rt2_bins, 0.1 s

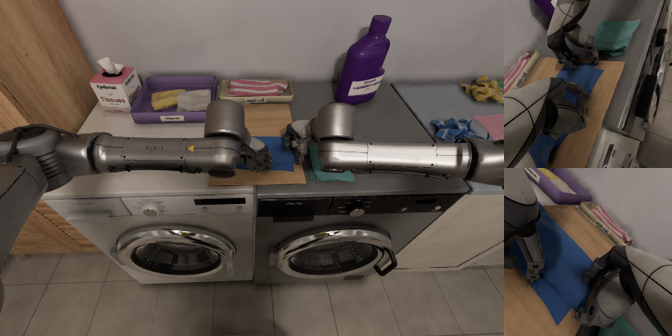R 651 -127 23, 3 2 -100, 96 29 4, 43, tips 14 22 134, 25 81 136, 7 80 135, -11 81 131. L 556 2 29, -16 11 -98, -81 55 19, 0, tips 27 -85 102, 31 -119 130, 5 -44 70, -11 -41 63. Base. Head 0 49. Camera 133 -1 552, 66 0 -75, 0 -100 0

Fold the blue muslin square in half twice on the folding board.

0 128 128 128 128 128 128 152 128 129 128 128 127 128 128 128 128 128 127 128 128 128 128 128 128 128 255 128 128 128 128 128 128 128 128 128 128 128 128 128 128 128 128 128
